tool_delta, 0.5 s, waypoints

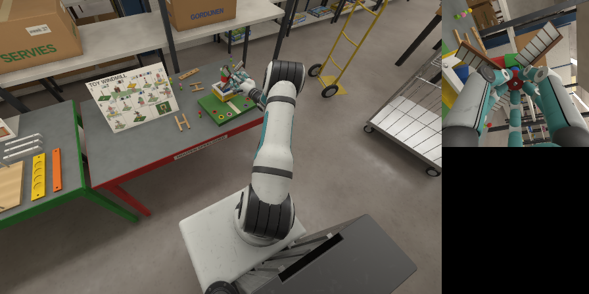R 77 646 891, -59 0 81, 76 -34 55, 24, tips 0 -20 147, 19 -6 148, 11 16 148, -12 17 147, -19 -6 148. Base. Camera 888, 0 83 55, 100 0 0

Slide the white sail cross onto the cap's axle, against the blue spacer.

R501500504499501530483t500509497i491503495m495493495r505493495l509503495 B499500500
